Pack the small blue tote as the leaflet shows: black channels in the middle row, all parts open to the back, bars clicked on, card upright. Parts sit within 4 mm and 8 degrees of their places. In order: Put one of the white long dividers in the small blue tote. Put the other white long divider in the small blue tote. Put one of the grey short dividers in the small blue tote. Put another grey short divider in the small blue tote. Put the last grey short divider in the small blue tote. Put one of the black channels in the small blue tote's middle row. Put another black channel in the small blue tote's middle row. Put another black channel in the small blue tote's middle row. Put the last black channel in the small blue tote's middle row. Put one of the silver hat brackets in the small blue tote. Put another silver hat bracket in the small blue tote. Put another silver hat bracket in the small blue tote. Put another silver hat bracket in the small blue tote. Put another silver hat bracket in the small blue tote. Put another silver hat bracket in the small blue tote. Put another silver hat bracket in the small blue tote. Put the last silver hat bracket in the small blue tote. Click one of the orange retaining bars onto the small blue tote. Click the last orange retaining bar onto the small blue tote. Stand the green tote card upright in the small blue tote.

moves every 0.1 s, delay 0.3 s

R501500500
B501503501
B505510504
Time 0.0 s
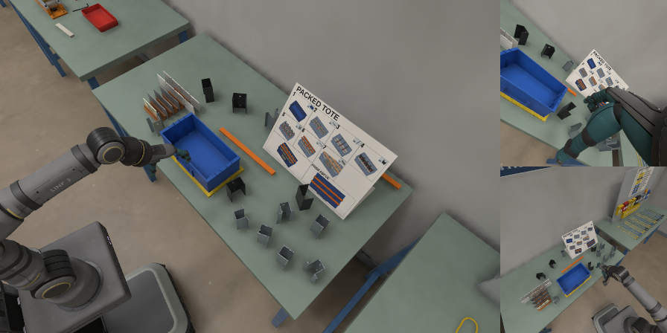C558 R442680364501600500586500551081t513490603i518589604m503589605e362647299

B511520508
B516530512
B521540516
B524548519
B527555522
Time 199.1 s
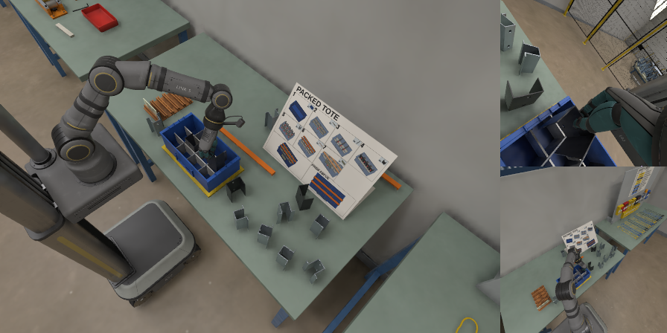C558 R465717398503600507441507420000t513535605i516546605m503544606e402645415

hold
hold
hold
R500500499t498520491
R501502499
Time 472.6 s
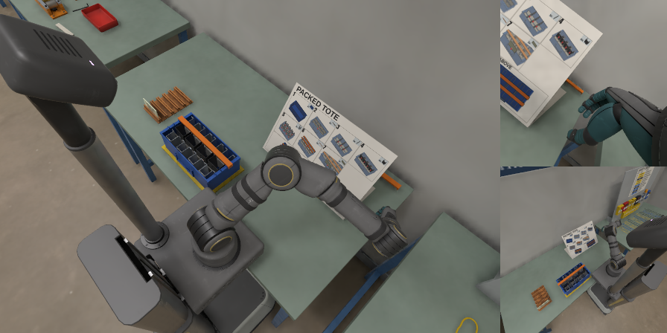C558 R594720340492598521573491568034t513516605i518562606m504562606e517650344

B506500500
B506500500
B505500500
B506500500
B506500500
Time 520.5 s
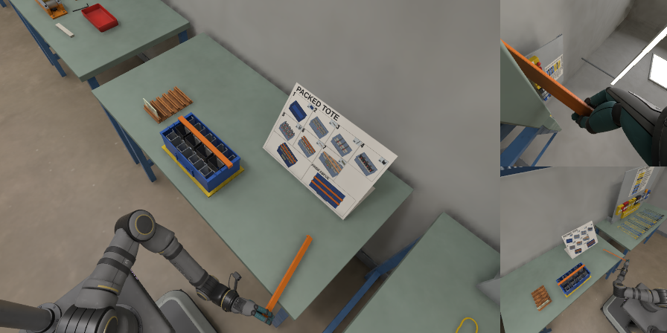C558 R513753275582538458529408474000t514542602i522540604m504540603e419704328

R500502500494499492500
R500502500494499493500
R501502500494499493500t505514493
R501503500494499493500i498487493
R501503499494499493500e510514492
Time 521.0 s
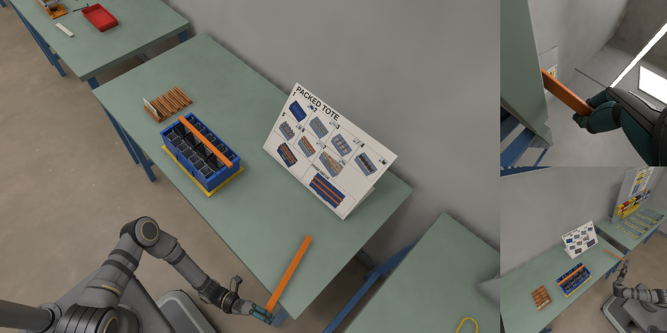C558 R513754275587524456518403483000t513542602i519542605m504540603e420712326

R501503499494499493500e512511492
R501503499496499494500e513508493
R501505500498499496500e511506494
R500505500e510502496
R500505499500500499500e509500497
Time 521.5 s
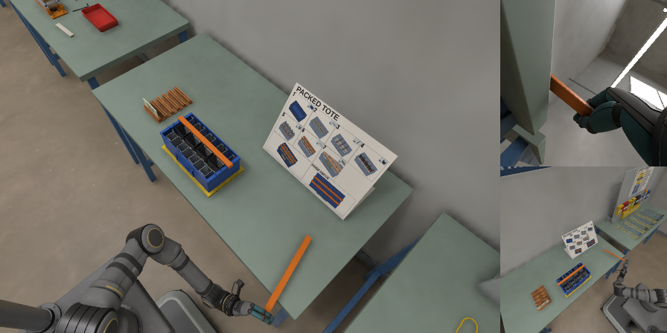C558 R513754275589512456509401491000t512542602i519542604m504540603e423718322

R500503499500500499500e507499498
Re504500499
hold
hold
Rt503507497i498494497m500498499
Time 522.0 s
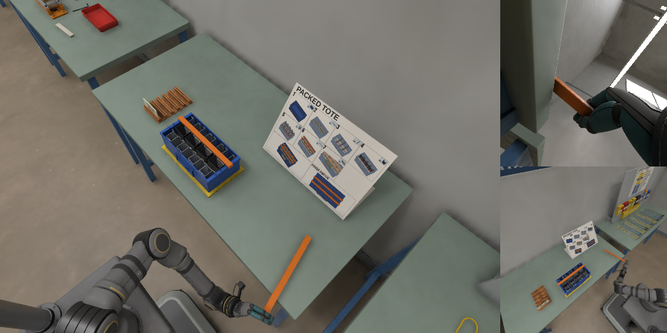C558 R513756274590506456504400494000t512542602i519542604m504540603e427719321

Rt500499500i500499500m500499500
Ri500501500m500501500
Rt500498500i500500499m500502500
Rt500498500i500501499m500503500
Rt500495501i500503500m500506501
Rt500486502i501509500m500508500
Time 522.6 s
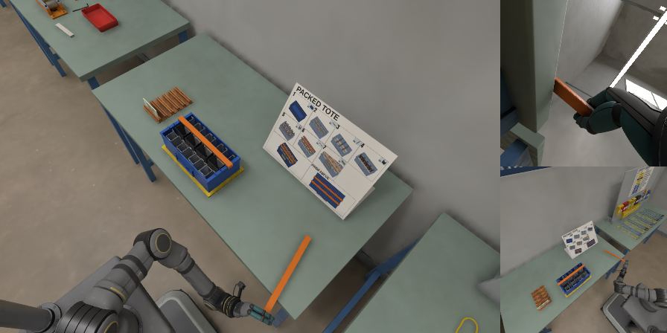C558 R513756274590506456503400494000t513541602i519544605m504540604e428719320

Rt500478504i500513501m500516502
Rt500475503i499518501m500519502
Rt500480501i498516500
Rt500487500m500512500
Rm500507500
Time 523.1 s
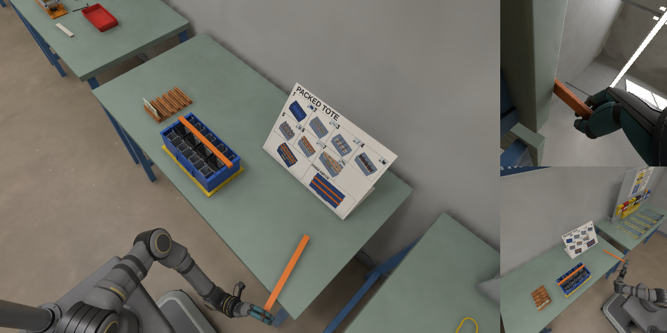C558 R513756274590506456503400494001t513535602i520550605m504547603e428719320

hold
hold
hold
hold
hold
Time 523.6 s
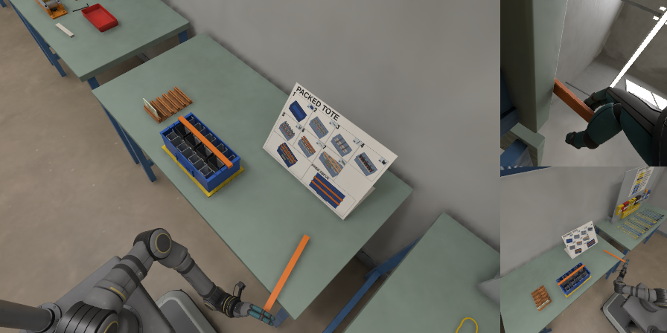C558 R513756274590506456503400494045t513511604i518568605m504568605e428719320

hold
R498499501
R495499503e502494502
R489498506e502489504
R485498508e499488505
R480498510
R477497511501500501500
R477494511503500504500
R481491510505501506500
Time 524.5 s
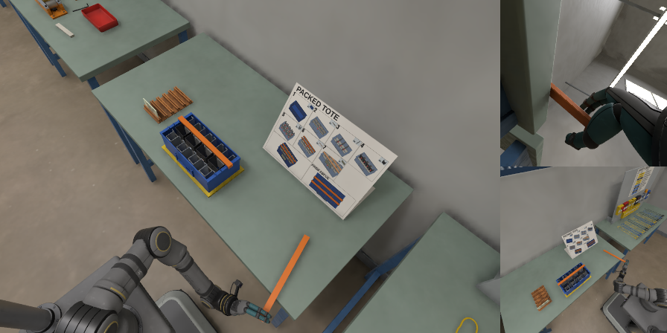C558 R510756276590506456503400494045t513510604i518568605m504568605e428716322

R487488508508501509500
R492486505510501512500
R495484504511501514500
R497483504511501514500
R497482504511501514500
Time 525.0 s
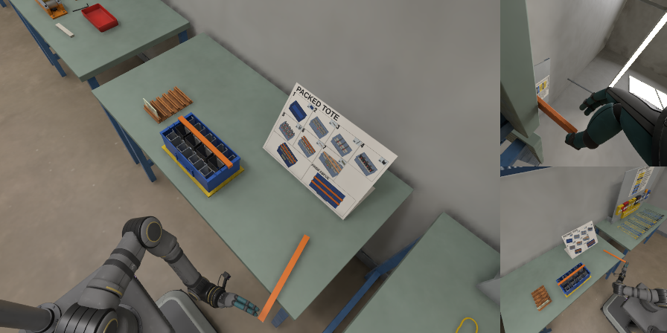C558 R500753281589514456510401489045t513510604i518568605m504568605e422707326

R497482504511501514500
R496483503511501514500
R497484503511501514500
R499485504511501514500
R502486505510501514500
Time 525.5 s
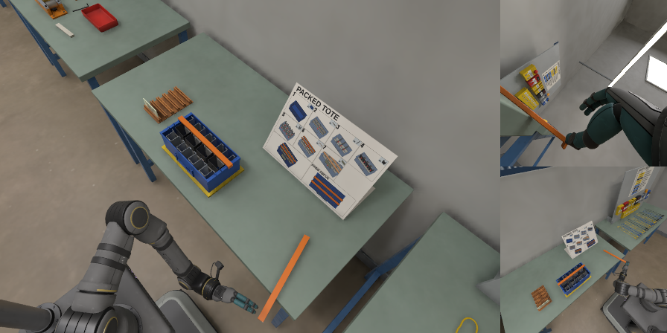C558 R498747283583540460530409472045t513510604i518568605m504568605e418685329

R507488508509501515500
R512490510508500516500
R516491512508500516500
R517493513508500516500
R517493513508500516500
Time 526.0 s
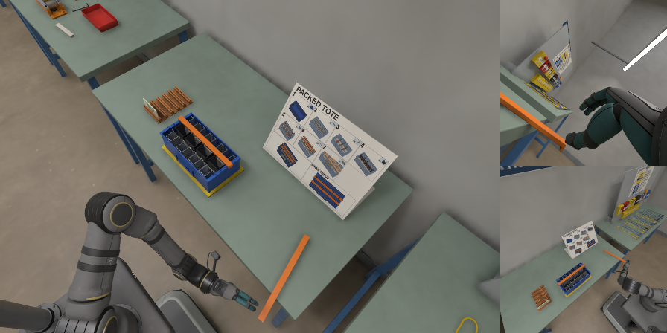C558 R498741286571562467548423458045t513510604i518568605m504568605e417663322

R516494513508500517500
R516494512507500517500
R517494512507500517500
R519495513508499516500
R521497513508499516500
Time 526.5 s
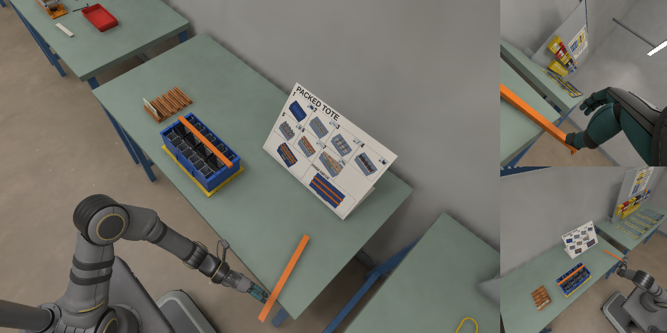C558 R504739291553581476565443449045t513510604i518569605m504568605e421648311

R524500513508499516500
R527503514508498516500
R529506515509498516500
R530508515509497516500
R528510513508497515500
